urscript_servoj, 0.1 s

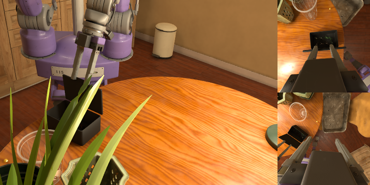R joints 6 26 61 1 81 -6, 529 -235 360, 0 0 -100, 0 -100 0, 80. L joints -14 -8 111 9 59 -28, 384 36 177, 32 -25 -91, -61 -79 0, 40. Torso joints 262. Camera 1129 85 600, -83 15 -53, 13 99 9
servoj([0.1118, 0.4525, 1.0678, 0.0171, 1.4148, -0.1134]) # right
rq_move(0) # right
servoj([-0.2369, -0.1444, 1.9394, 0.1575, 1.0380, -0.4885]) # left
rq_move(128) # left
set_torso([0.262])

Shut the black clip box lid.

servoj([0.1121, 0.4543, 1.0667, 0.0177, 1.4154, -0.1138]) # right
servoj([-0.2891, -0.0247, 1.8958, 0.0589, 1.1756, -0.3961]) # left
rq_move(131) # left
